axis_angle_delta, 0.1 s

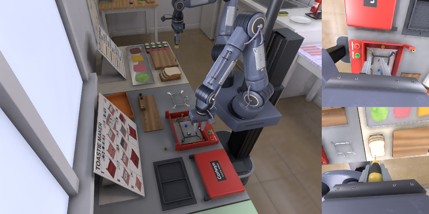R 319 -353 1110, 0 0 -100, 0 -100 0, 29. L 351 239 927, 0 -1 -100, 100 0 0, 24. Base. Camera 662 840 1691, -14 -71 -69, -98 20 -1

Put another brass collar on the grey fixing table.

right position: 0.0 0.0 0.0; gripper: 0.0
left position: -1.8 -0.1 -2.4; rotation: 0.27 0.96 0.11 0.3
base: 0.0 0.0 0.0
